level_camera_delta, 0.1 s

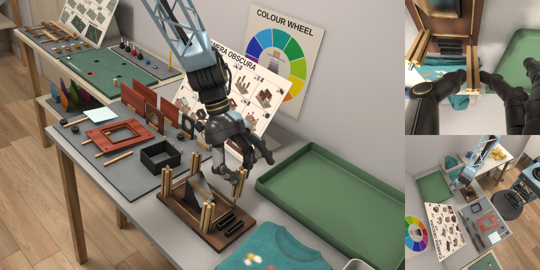R 156 627 697, 39 86 -32, 69 -5 72, 14, tips 0 -20 175, 30 95 176, 0 18 177, -30 95 176. Camera 768, 6 59 81, 100 -10 0

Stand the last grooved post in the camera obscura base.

R499533500501500500486t500526487m500461477r500500500
